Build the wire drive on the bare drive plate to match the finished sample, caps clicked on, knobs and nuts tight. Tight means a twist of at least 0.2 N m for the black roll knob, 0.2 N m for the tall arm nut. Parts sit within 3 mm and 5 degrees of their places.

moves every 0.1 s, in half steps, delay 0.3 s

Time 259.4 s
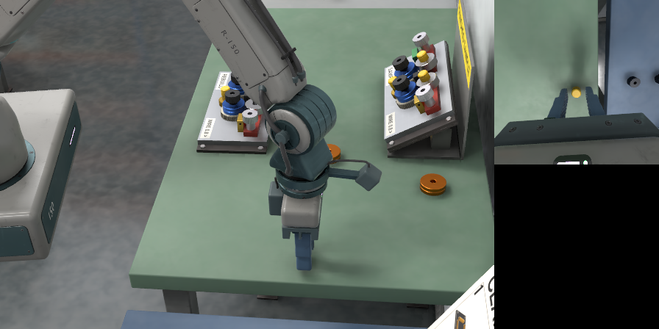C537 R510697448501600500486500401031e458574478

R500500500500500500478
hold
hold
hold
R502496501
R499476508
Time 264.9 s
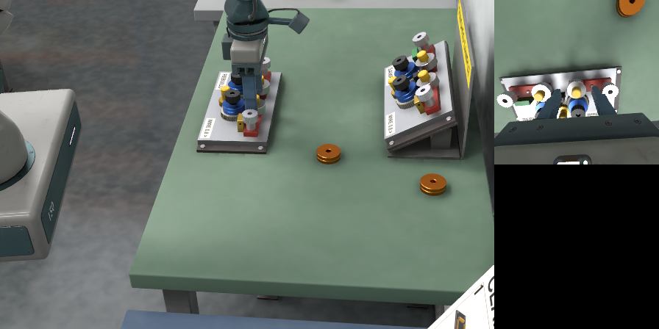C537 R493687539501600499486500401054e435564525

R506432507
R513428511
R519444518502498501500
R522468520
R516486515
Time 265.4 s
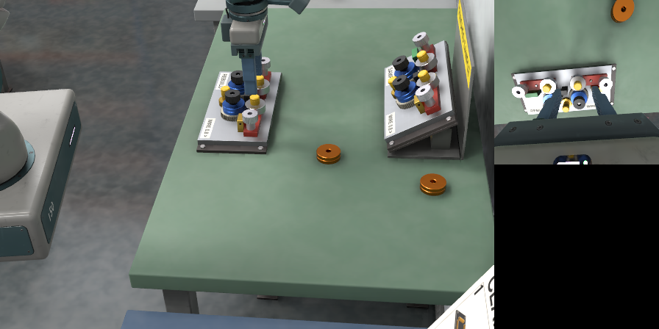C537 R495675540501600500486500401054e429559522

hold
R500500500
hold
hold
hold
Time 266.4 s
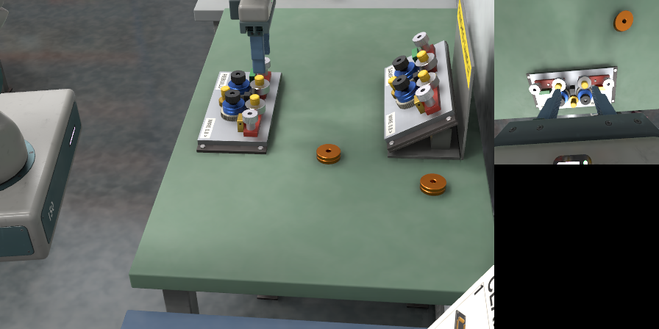C537 R498671543501600500487500401054e429559522

hold
hold
hold
hold
hold
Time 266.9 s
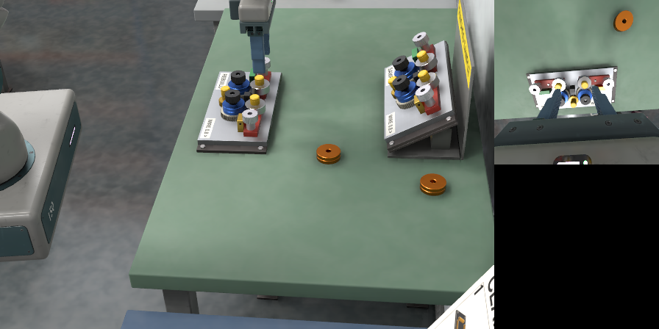C537 R498671543501600500487500401054e429559522

done
